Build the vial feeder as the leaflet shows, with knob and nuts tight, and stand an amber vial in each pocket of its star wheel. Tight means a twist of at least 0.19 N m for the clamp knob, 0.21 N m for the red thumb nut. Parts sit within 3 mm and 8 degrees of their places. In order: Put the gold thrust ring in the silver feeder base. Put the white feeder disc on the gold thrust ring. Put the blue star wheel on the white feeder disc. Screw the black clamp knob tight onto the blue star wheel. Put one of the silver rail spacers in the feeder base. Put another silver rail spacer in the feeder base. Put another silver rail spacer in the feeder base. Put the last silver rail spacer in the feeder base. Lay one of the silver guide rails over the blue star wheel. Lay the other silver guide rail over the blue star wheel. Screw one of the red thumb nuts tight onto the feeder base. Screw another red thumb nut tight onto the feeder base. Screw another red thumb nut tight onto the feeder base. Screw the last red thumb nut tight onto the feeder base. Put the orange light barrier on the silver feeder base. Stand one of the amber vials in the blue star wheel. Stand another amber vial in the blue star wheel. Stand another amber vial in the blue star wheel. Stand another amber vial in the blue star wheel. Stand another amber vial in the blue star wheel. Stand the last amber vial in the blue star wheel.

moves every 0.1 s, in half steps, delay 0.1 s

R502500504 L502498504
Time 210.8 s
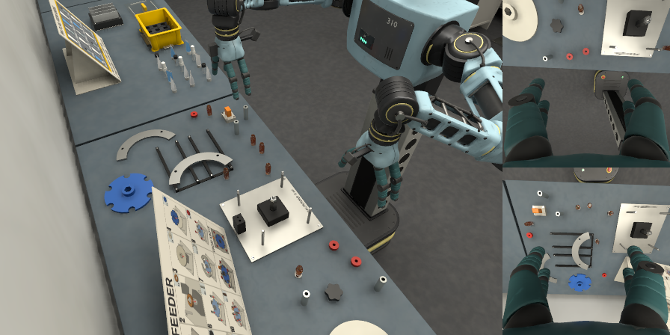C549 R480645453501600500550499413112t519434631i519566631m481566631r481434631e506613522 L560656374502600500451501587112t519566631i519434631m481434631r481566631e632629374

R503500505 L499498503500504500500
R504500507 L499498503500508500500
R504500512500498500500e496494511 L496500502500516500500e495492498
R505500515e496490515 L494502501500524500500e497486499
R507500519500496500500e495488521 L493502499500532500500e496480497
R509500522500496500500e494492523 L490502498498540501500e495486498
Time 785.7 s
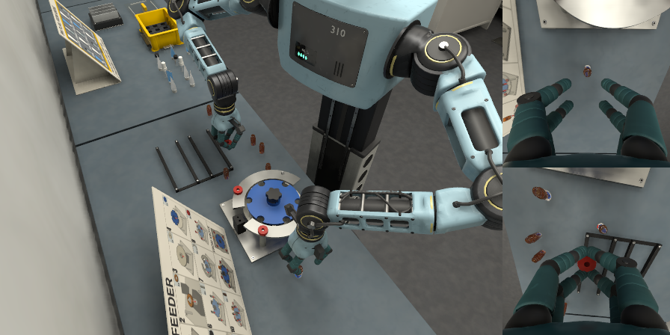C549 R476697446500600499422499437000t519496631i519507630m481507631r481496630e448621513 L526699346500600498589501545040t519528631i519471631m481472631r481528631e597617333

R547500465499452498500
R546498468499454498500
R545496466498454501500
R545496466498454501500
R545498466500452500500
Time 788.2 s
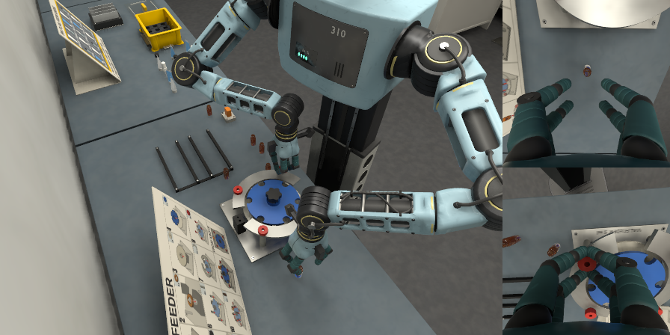C549 R517701422501600500542499409000t519496631i519507630m481507631r481496630e454642463 L526699346500600499589501545040t519528631i519471631m481472631r481528631e598617333

hold
hold
hold
R500498504
R498500505
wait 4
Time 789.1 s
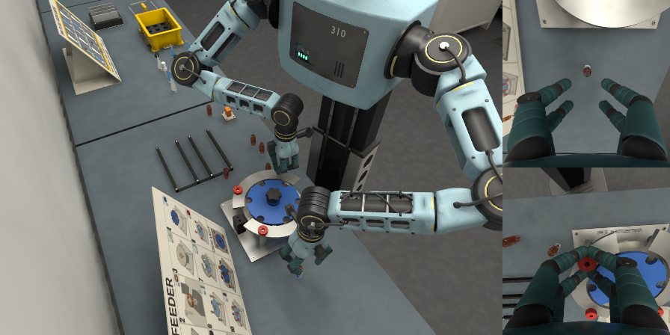C549 R517701422501600500542499409000t519496631i519507630m481507631r481496630e454642464 L526699346500600499589501545040t519528631i519471631m481472631r481528631e597617333

R501500502
R501502502
R501504502
R501506502
R501506502
R502506504
hold
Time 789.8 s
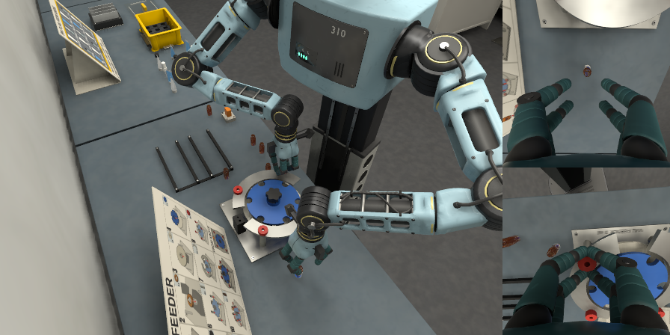C549 R517702422501600500542499409000t519496631i519507630m481507631r481496630e454642464 L526699346500600499589501545040t519528631i519471631m481472631r481528631e597617333

R502504504
R502498504m500488494
hold
hold
hold
hold
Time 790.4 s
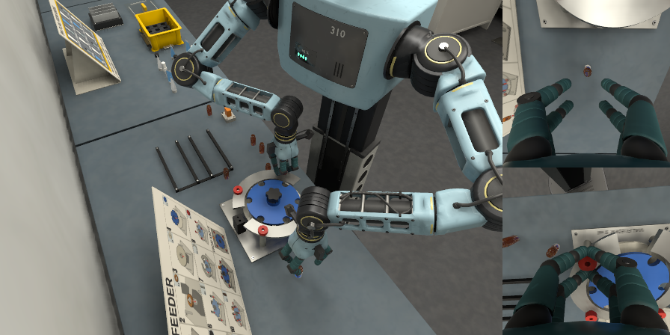C549 R517703422501600500542499409000t519496631i519507631m481505631r481498630e454642464 L526699346500600499589501545040t519528631i519471631m481472631r481528631e598617333

hold
hold
R502500504
R501502502t499507497i500490495m500490495r500508496
hold
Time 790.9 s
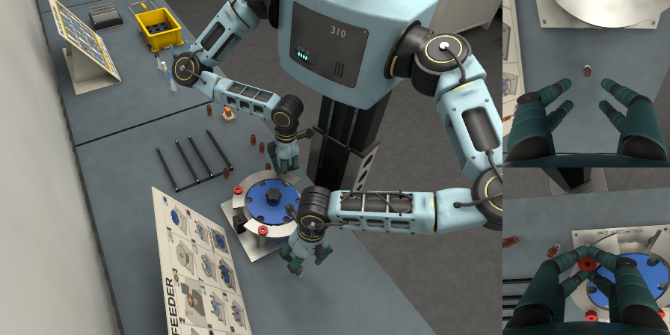C549 R517702422501600500542499409000t519496631i519507631m481505630r481498630e454642464 L526699346500600499589501545040t519528631i519471631m481472631r481528631e598617333

R501502502500510500500
R503502505500542500500t500508496i500489495m500490495
R504502504500576500500t500506497i500492496m500493496r500506497
R504502504500602500500t499507497i500491496m500492496r500507497
R504502504500614500500i500490495m500491496r500508496
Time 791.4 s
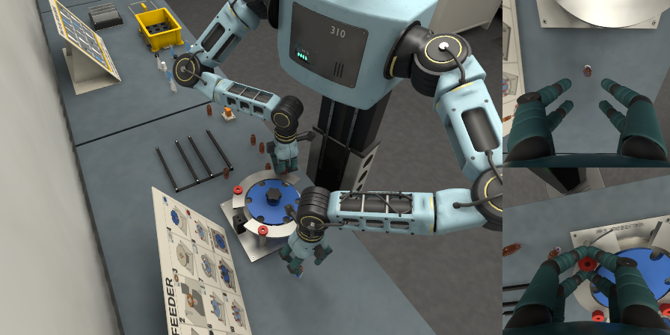C549 R517703422501600499526499404000t519496631i519508630m481504630r481497630e455643465 L526699346500600499589501545040t519528631i519471631m481472631r481528631e598617333

R504500504500618500500t499508496i500488494m500490495r500509495
R506502504500620500500i500488495m500489495
R506502504500620500500
R505502502500620500500
R505500502500620500500
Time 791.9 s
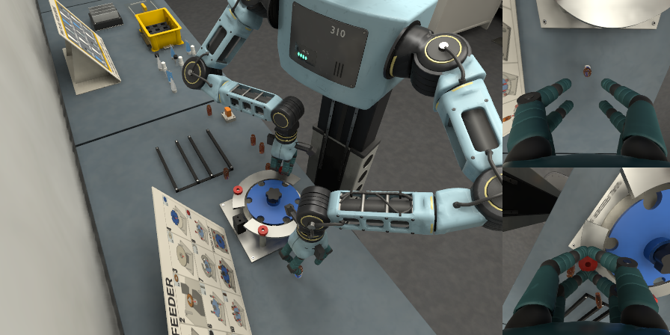C549 R518703423501600499451500413000t519496630i519508630m481505630r481499629e460650471 L526699346500600499589501545040t519528631i519471631m481472631r481528631e598617333

R505500502500620500500
R504500503499620503500
R504502503499620503500
R504502503501620502500
R504500503500620500500
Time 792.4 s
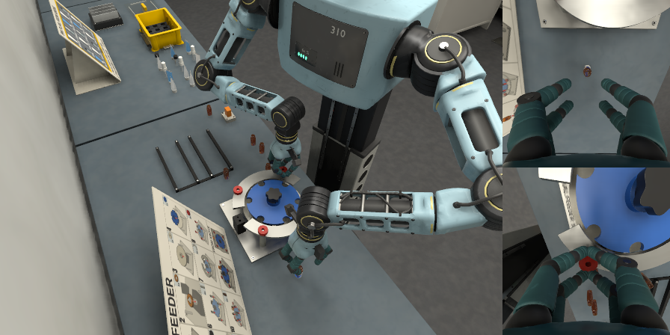C549 R519703423500600499403499475000t519496630i519508631m481505631r481499629e467655477 L526699346500600499589501545040t519528631i519471631m481472631r481528631e598617333

R503500501500620500500
R501500502500620500500
R502502504500620500500
R502502504500622500500
R502500504501622502500
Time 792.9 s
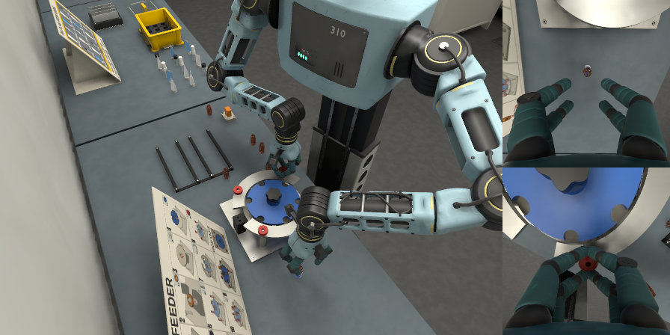C549 R520703423500600500415500553000t519496630i519508631m481505631r481499629e476660483 L526699346500600499589501545040t519528631i519471631m481472631r481528631e598617333

R502500504501620502500
R502500504501620502500
R502500504500620500500
R502502504500620500500
R502502504500620500500
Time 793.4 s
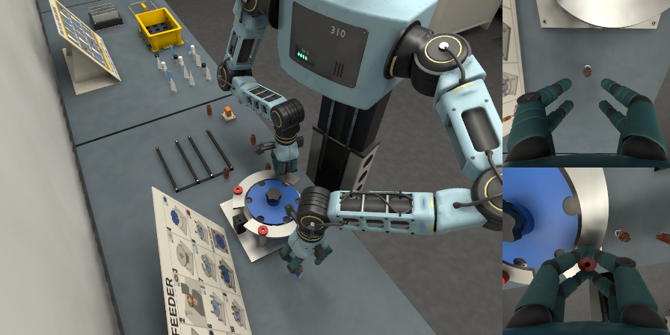C549 R520703421499600501480499598000t519498630i519505630m481505631r481498629e482662487 L526699346500600499589501545040t519528631i519471631m481472631r481528631e598617333

R502502504500620500500
R502502504500620500500
R502500504500620500500
R502500504500620500500
R502500504500620500500
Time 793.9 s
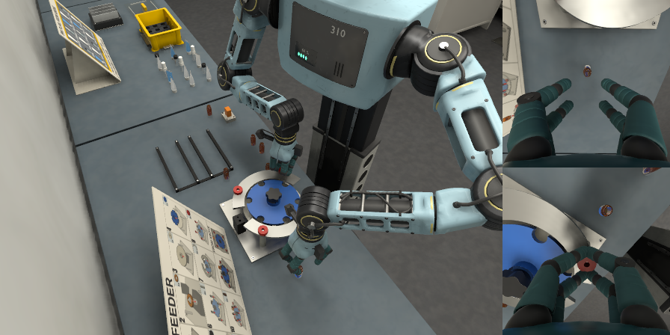C549 R519703421500600501557499582000t519498630i519504630m481504630r481498629e482662487 L526699346500600499589501545040t519528631i519471631m481472631r481528631e597617333

R502502504500620500500
R502500504500620500500
R500500504500620500500
R500500504500620500500
R500502504500608500500
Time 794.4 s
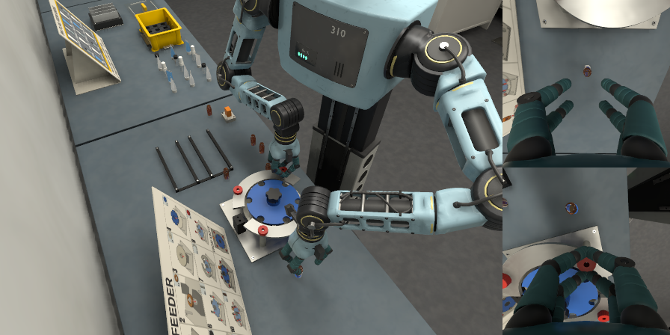C549 R518703420501600501597499523000t519498630i519504629m481504630r481497629e482662487 L526699346500600499589501545040t519528631i519471631m481472631r481528631e597617333

R502500504500576500500
hold
R502500504
hold
R502500504500502500500
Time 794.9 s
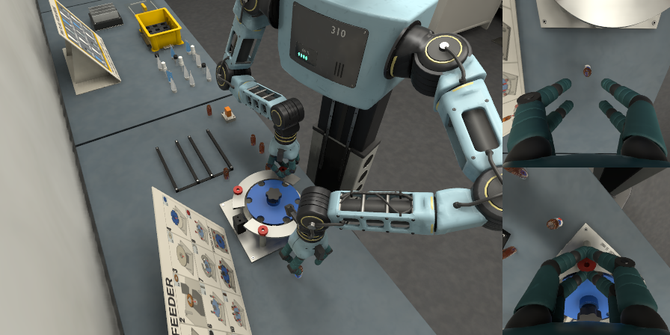C549 R518703420501600500594499467000t519498630i519504630m481504630r481498629e481662487 L526699346500600499589501545040t519528631i519471631m481472631r481528631e597617333

hold
hold
hold
Rt499505498i500493496m500491495r500508496
Rt499496500i500502499m500500498r500499499
Rt499483501i500514501m500514500r500485501
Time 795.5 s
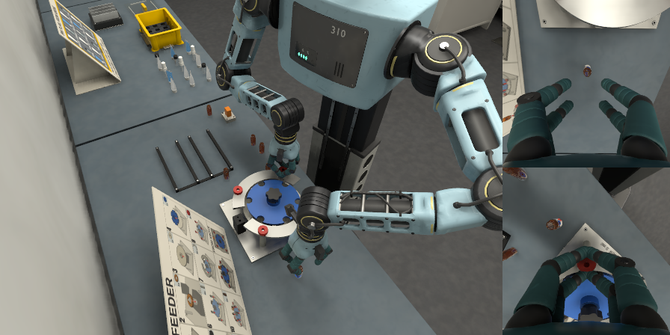C549 R518703421501600500594499466000t519498630i519504629m481503630r481498629e481662487 L526699346500600499589501545040t519528631i519471631m481472631r481528631e597617333

Rt499480501i500521502m500522501r500477502
Rt499478501i500523502m500524501r500475502
Ri500518501m500520501r500481501
Rt500494500i500507500m500508500r500493500
Ri500501500m500501500r500499500
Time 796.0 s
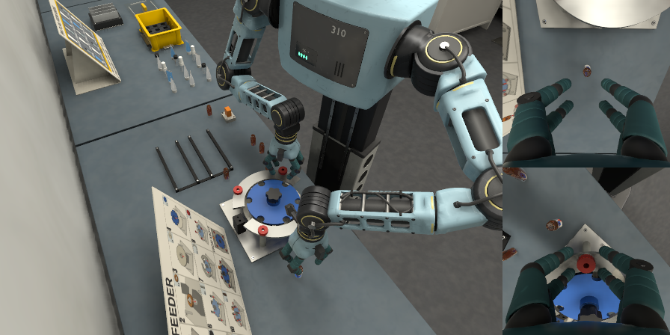C549 R518703421501600500594499466037t518474631i519527631m481527631r481473631e481662487 L526699346500600498589501545040t519528631i519471631m481472631r481528631e597617333

R498498501i500498500
R499492503t500501500
R499490503500496500500e489496492
R502490504500484500500e473492482
R503494501500464500500e450482467
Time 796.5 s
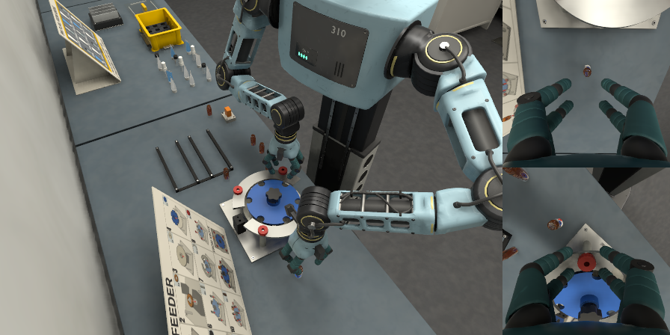C549 R518702421501600500594499467036t518474631i519526631m481527631r481473631e481661487 L526699346500600499589501545040t519528631i519471631m481472631r481528631e597617333

R503498501500436500500e423468449
R500500500500412500500e420460444
R497500504502396499500e429460448
R497500504502390499500
R500500504502388499500
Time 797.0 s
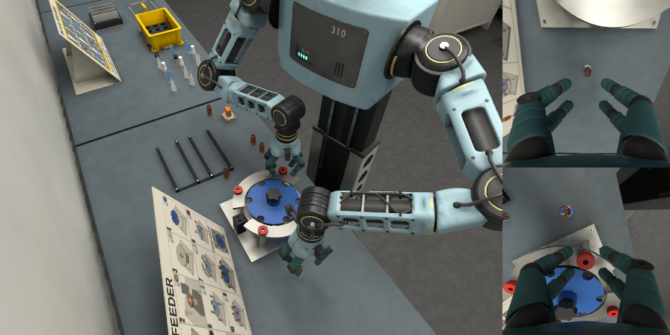C549 R519702420500600500599500515036t518474631i519526631m481527631r481473631e469656479 L526699346500600499589501545040t519528631i519471631m481472631r481528631e597617333

R501500502502388499500
R501500502502388499500
R501500502502386499500
R499498503500386500500
R499498503500386500500
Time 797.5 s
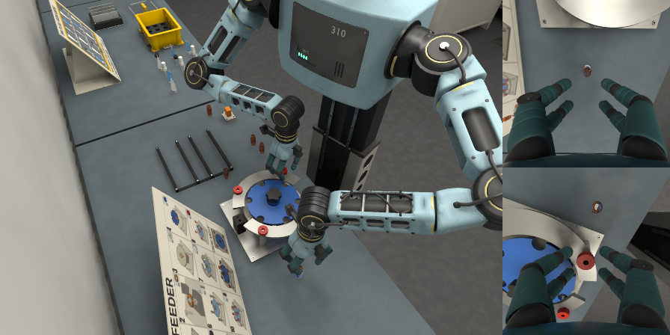C549 R520702421500600501567499575036t518474631i519526631m481527631r481473631e461650471 L526699346500600498589501546040t519528631i519471631m481472631r481528631e597617333

R497500504500388500500
R499500503500388500500
R499500503502388499500
R501498502500386500500
R502498504502386499500
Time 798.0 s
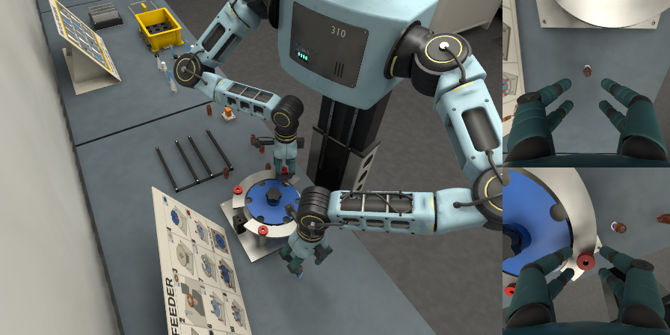C549 R520702422499600501496499600036t518474631i519526631m481527631r481473631e455643465 L526699346500600498589501545040t519528631i519471631m481472631r481528631e597617333

R502498504500386500500
R501500502500388500500
R501500502500388500500
R499500503500388500500
R499498503502388499500
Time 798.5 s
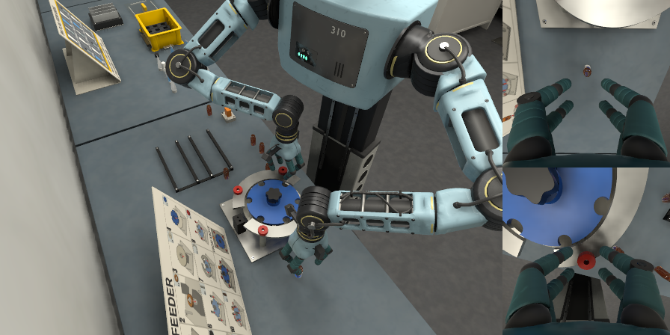C549 R520702423498600500422499563036t518474631i519526631m481527631r481473631e452636457 L526699346500600498589501545040t519528631i519471631m481472631r481528631e597617333

R499498503502386499500
R499498503502386499500
R499500503500386500500
R501500502500388500500
R499500503500388500500
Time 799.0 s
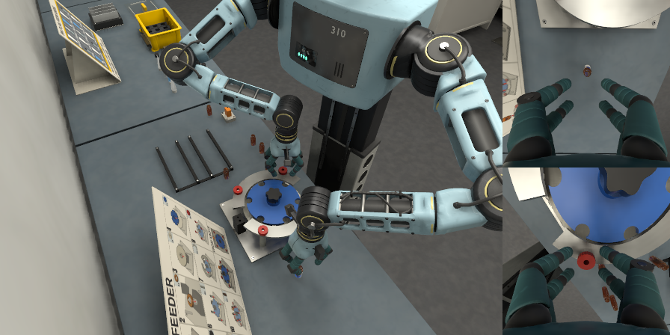C549 R519702423499600499400499490036t518474631i519526631m481527631r481473631e450628450 L526699346500600499589501545040t519528631i519471631m481472631r481528631e598617333

R499498503502388499500
R499498503502388499500
R501498502502386499500
R501498502500386500500
R501498502500386500500
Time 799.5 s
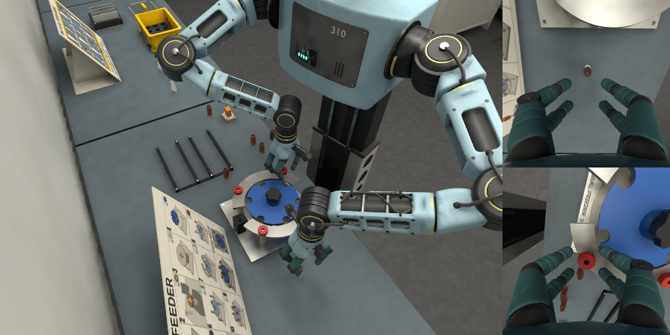C549 R518702423500600499435499424036t518474631i519526631m481527631r481473631e451619443 L526699346500600499589501545040t519528631i519471631m481472631r481528631e598617333

R499498503500388500500
R499500503500388500500
R499500503500388500500
R499500503500386500500
R499500503502386499500
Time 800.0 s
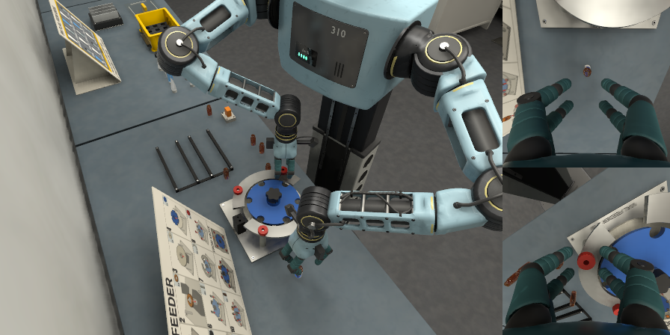C549 R517702422501600499506499400036t518474631i519526631m481527631r481473631e453610436 L526699346500600499589501545040t519528631i519471631m481472631r481528631e598617333

R501500502502392499500
R501504502500412500500
R501506502500436500500
R499506503500464500500
R499504503
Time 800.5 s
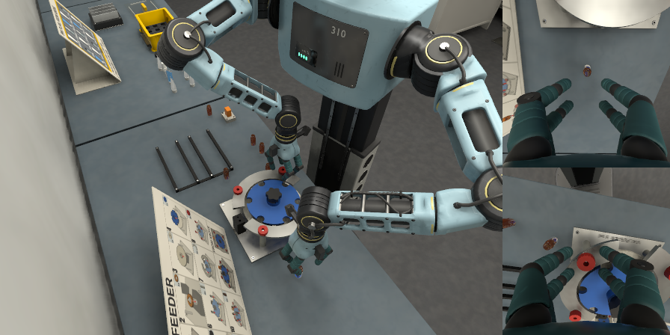C549 R517703421501600500564499423036t518474631i519526631m481527631r481473631e457602430 L526699346500600499589501545040t519528631i519471631m481472631r481528631e598617333

hold
hold
R502500504
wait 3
Rt500504500i500495500m500496500r500504500
hold
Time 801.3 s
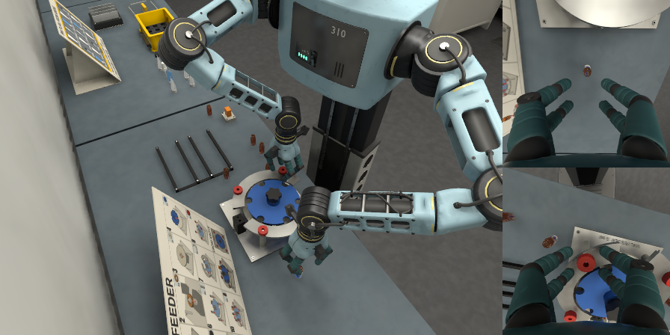C549 R517703421501600500567499426036t518474631i519526631m481527631r481474631e458602430 L526699346500600499589501545040t519528631i519471631m481472631r481528631e598617333

R502500504t500504500i500495500r500504500
Rt500504500i500495500m500496500r500504500
Rt500504500i500495500m500496500r500504500
Rt500504500i500495500r500504500
Rt500504500i500495500m500496500r500504500
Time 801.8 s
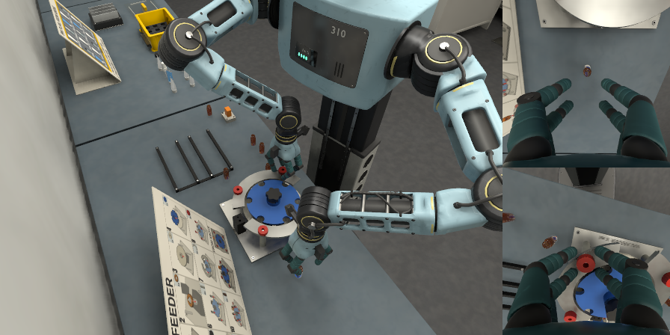C549 R518703421501600500567499426022t518481631i519519631m481521631r481480631e458602430 L526699346500600499589501545040t519528631i519471631m481472631r481528631e598617333

Rt500504500i500495500m500496500r500504500
Rt500504500i500495500r500504500
Rt500504500i500495500m500496500r500504500
Rt500504500i500495500r500504500
Rt500504500i500495500m500496500r500504500
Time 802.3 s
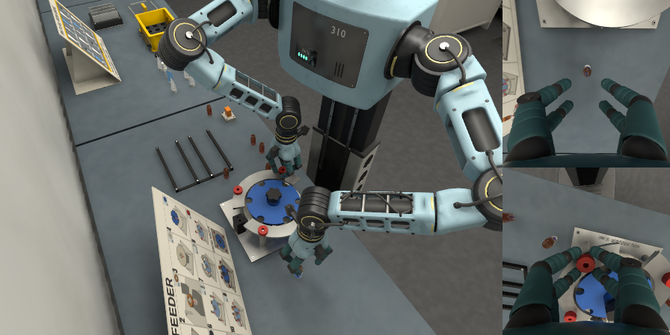C549 R518703421501600500567499426009t518487631i519512631m481516631r481485631e458602430 L526699346500600499589501545040t519528631i519471631m481472631r481528631e598617333

Rt500504500i500495500r500499500
Rt500504500i500495500m500496500
Rt500504500i500496500
Rt500504500m500496500
Rt500504500
Rt500501499i500496498m500498499r500503499
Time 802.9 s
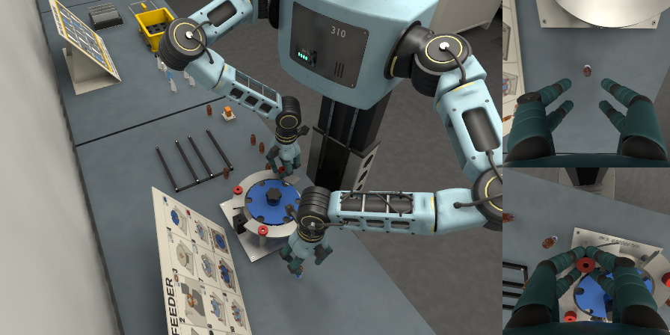C549 R518703421501600500567499426000t518492631i519506632m481511631r481485631e458602430 L526699346500600499589501545040t519528631i519471631m481472631r481528631e598617333

Rt500504498i500492496m500494497r500507498
Ri500491496r500507498
R499498503500510500500t500505498i500491496m500493497r500507498
R499498503500542500500t500506498i500490496m500493498r500507498
R499498503500578500500
R499498503500604500500
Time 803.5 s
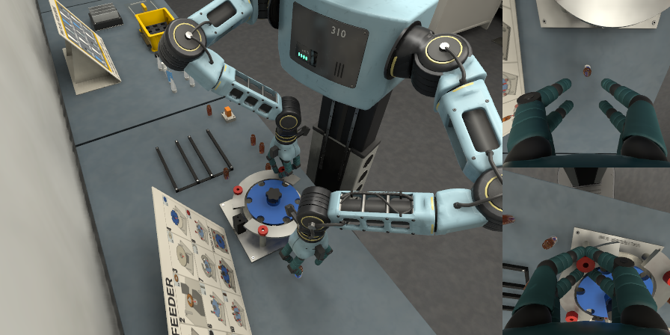C549 R518703421501600500565499424000t518493631i519505631m481510630r481488630e457602430 L526699346500600499589501545040t519528631i519471631m481472631r481528631e598617333

R501498502498616501500i500490495m500492497r500506497
R501500502498620501500t500508496i500489494m500492496r500507497
R501500502498620501500i500487494m500491496r500508497
R499498503500620500500t500507496m500490495r500509496
R500498504500622500500t500507497
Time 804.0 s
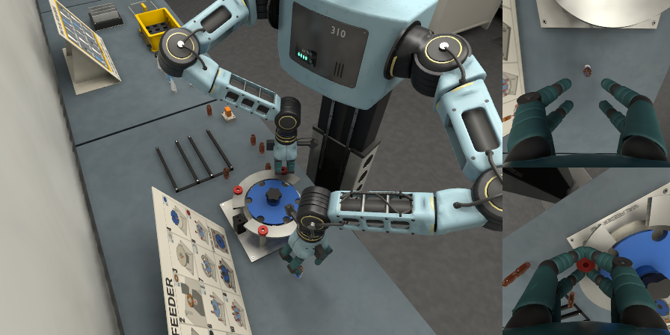C549 R517703422501600499493499400000t519494630i519502630m481507630r481491629e453611436 L526699346500600499589501545040t519528631i519471631m481472631r481528631e598617333

R502498504500622500500i500489494
R502498504500622500500
R502498504498620501500
R502496504498620501500
R502498504498620501500
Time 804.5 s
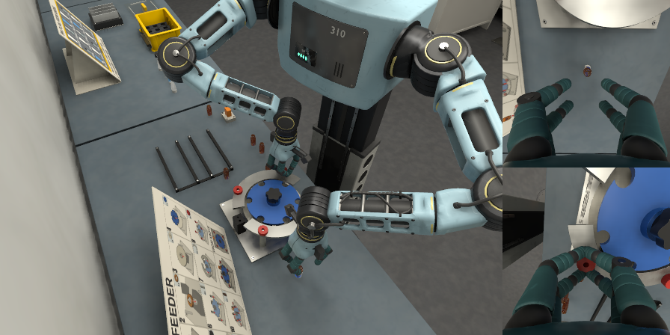C549 R518703423500600499422500438000t519495630i519502630m481507629r481492629e451621444 L526699346500600499589501545040t519528631i519471631m481472631r481528631e598617333

R502498504500620500500
R502498504500620500500
R502498504500620500500
R502498504498622501500
R502498504498622501500
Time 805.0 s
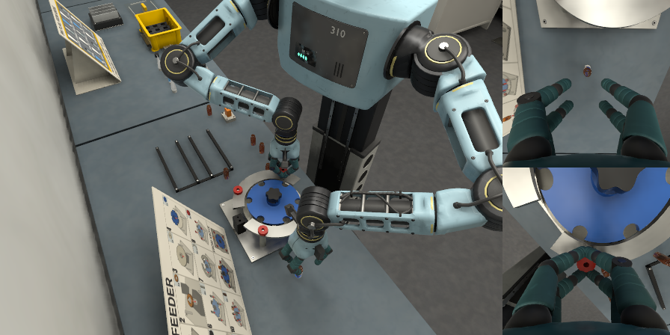C549 R519703423499600500401499514000t519495630i519502630m481507629r481492629e451630451 L526699346500600499589501545040t519528631i519471631m481472631r481528631e598617333

R502498504500622500500
R503498505500620500500
R502498504500620500500m500491496
R502498504500620500500
R504498503498620501500
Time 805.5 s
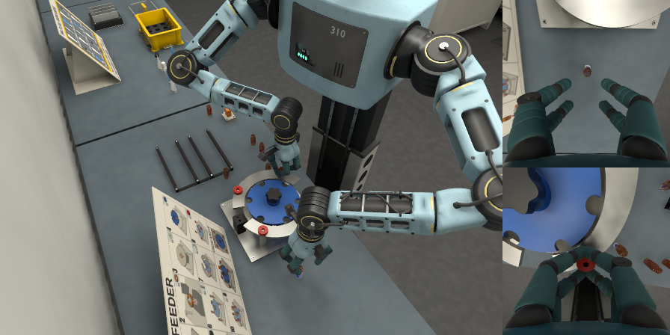C549 R520703422499600501443499582000t519495630i519502630m481507629r481492629e453638460 L526699346500600499589501545040t519528631i519471631m481472631r481528631e598617333

R504498503498620501500
R504498503498620501500
R504498503500622500500
R502498504500622500500
R502498504500622500500e525528532
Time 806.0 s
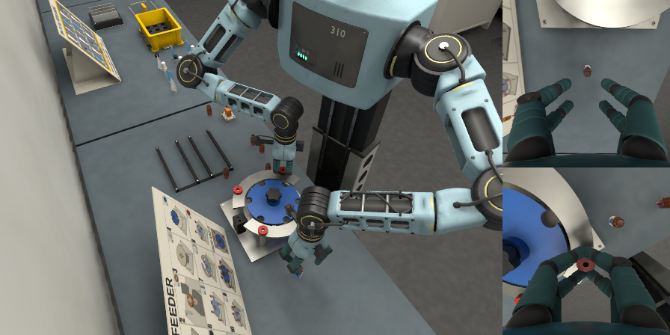C549 R520703421499600501521499598000t519495630i519501630m481506629r481492629e457646468 L526699346500600499589501545040t519528631i519471631m481472631r481528631e598617333

R501498502500620500500e513514518
R501498502498620501500e504504504
R501498502498620501500e499500498
R501498502500620500500e504504503
R502498504500620500500e514514515
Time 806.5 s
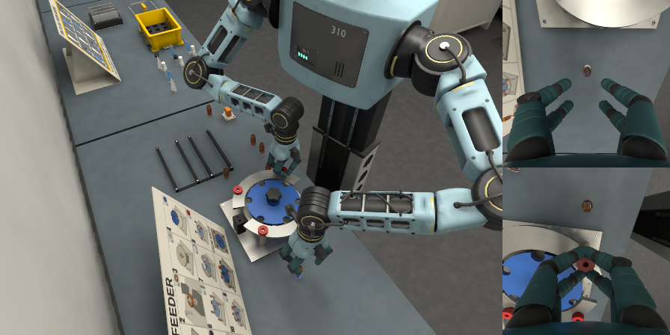C549 R519703421500600501586499551000t519494630i519501630m481506629r481492629e460650471 L526699346500600499589501545040t519528631i519471631m481472631r481528631e598617333

R502498504500610500500e521520523
R502498504500578500500
hold
hold
hold
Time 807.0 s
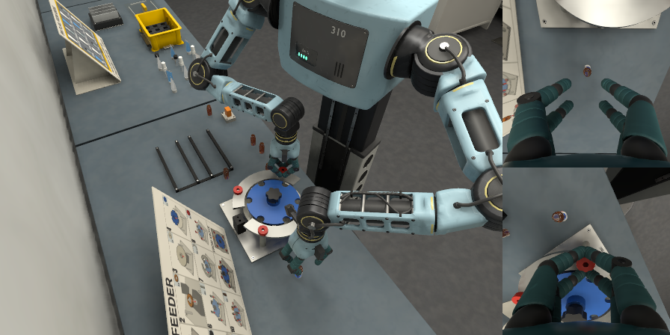C549 R518703420501600501599499488000t519494630i519502630m481506629r481492629e463652474 L526699346500600499589501545040t519528631i519471631m481472631r481528631e598617333

hold
hold
Ri500491495m500493497r500507497
Rt499499499i500501498m500501499r500499499
Rt499486501i500516501m500513502r500488502
Rt499481501i500524501m500519502r500483502
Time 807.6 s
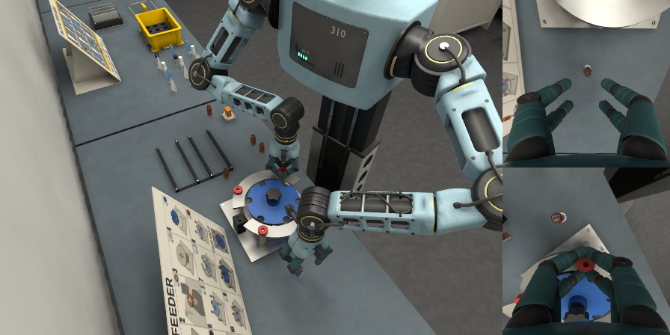C549 R518703421501600501599499487000t519494630i519502629m481507629r481491629e463652474 L526699346500600499589501545040t519528631i519471631m481472631r481528631e598617333

Rt500480501i500525502m500520502r500482502
Rt500489500m500514501r500489501
Rt500496500i500507500m500506500r500495500
Ri500501500m500501500r500499500
R499498503
R499492503
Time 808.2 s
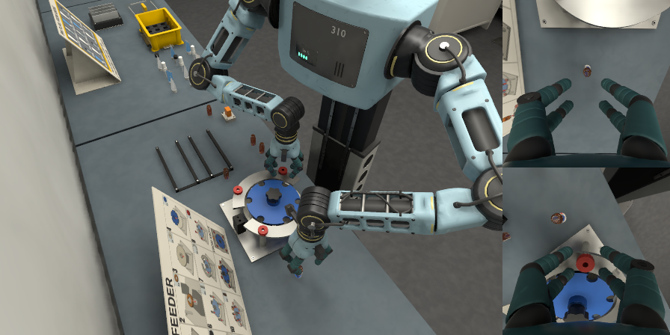C549 R518703421501600501599499487037t518474631i519527631m481527631r481474631e463652474 L526699346500600499589501545040t519528631i519471631m481472631r481528631e597617333

R499488503498496501500
R499490503500486500500
R501494502500466500500
R501496502500436500500
R501498502500412500500
